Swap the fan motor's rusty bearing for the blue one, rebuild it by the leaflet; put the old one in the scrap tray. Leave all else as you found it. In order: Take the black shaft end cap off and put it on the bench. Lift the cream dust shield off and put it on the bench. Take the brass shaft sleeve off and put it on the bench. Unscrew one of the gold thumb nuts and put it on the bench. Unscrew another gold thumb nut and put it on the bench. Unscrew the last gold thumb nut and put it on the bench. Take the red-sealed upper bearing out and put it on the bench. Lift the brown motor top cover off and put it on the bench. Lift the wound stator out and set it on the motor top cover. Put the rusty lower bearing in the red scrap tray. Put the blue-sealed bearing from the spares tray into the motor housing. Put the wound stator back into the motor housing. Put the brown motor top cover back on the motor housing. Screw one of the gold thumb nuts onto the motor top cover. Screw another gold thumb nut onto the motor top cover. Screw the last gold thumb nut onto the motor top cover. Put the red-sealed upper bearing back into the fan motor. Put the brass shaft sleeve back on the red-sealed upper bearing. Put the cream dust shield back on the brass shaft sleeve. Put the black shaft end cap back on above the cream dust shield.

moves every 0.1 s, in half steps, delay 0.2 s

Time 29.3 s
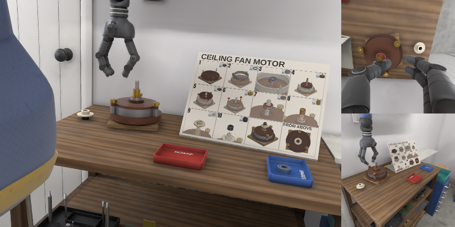C515 R460540528499600501403499524036t500470676i515528678m485529678e526421444

R551508495
R526508496
R509504499
R500500500
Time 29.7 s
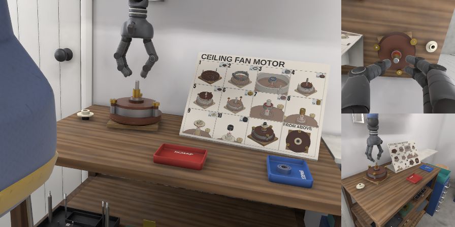C515 R473541528500600500403500523036t500470676i515528678m485528678e532421441

hold
hold
hold
hold
